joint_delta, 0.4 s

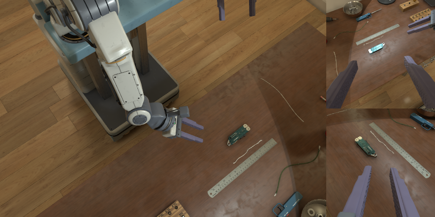R joints 3 44 117 111 39 27, 781 -71 161, 49 56 -67, 73 -69 -4, 31. L joints 23 -16 145 67 37 82, 614 179 382, 65 -33 -68, -42 -90 4, 80. Torso joints 728. Camera 917 -322 944, -32 25 -91, 61 79 0

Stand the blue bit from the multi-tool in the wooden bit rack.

R431687273437533519500 L500500500500501500500
